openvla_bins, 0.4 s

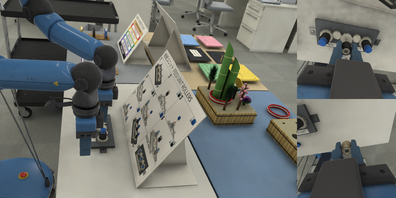R -179 136 775, -14 84 53, 21 54 -81, 24. L -161 60 961, -14 84 53, 21 55 -81, 24. Base. Camera 651, 14 -84 -53

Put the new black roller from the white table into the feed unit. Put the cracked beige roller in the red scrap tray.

128 128 128 128 128 128 0 127 134 132 128 128 128 0 128 128 128
